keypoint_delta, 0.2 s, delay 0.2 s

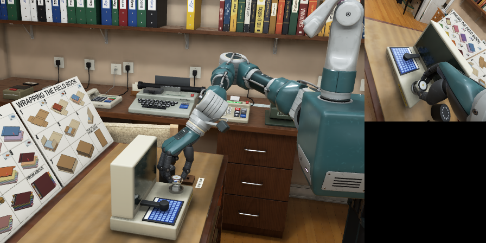R 0 480 961, -2 100 -1, -91 -3 -41, 26, tips 15 25 124, 23 68 126, 7 66 125, -10 43 56, -22 42 51. Camera 579, 1 31 95, 100 -3 0

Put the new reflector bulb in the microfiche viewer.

R500499500506500503494499497t500496500i500504500m500504500r499500500l500500500
